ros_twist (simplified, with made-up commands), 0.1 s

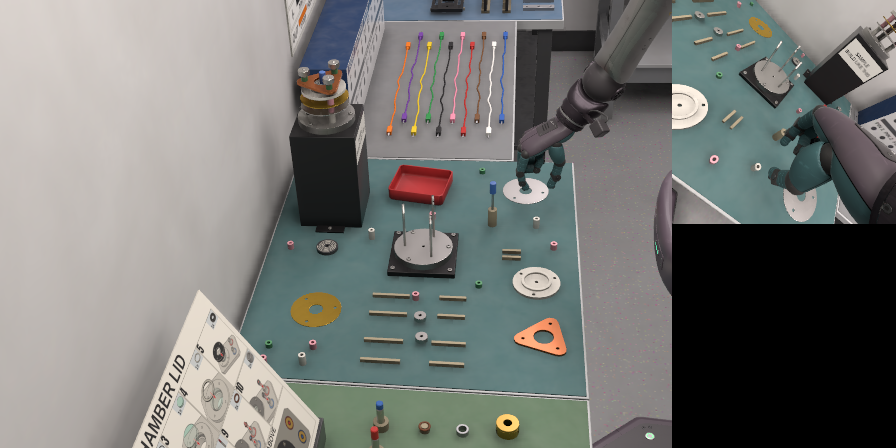R 362 -170 112, 0 0 -100, 97 24 0, 20, tips 14 23 125, 15 71 126, 6 43 74, -10 40 66, -21 39 59. Base. Camera 308 1378 1180, 23 -77 -60, -97 -23 -8

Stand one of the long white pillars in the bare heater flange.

twist: {linear: {x: 0.002, y: 0.002, z: -0.065}, angular: {x: 0.00, y: 0.00, z: 0.62}}
gripper: {position: 0.020}
thumb: {thumb_x: 0.000, thumb_y: 0.000, thumb_z: 0.000}
index: {index_x: 0.000, index_y: 0.000, index_z: 0.000}
middle: {middle_x: 0.000, middle_y: 0.000, middle_z: 0.000}
ring: {ring_x: 0.000, ring_y: 0.000, ring_z: 0.000}
little: {little_x: 0.000, little_y: 0.000, little_z: 0.000}
cmd_vel: {linear: {x: 0.000, y: 0.000}, angular: {z: 0.00}}
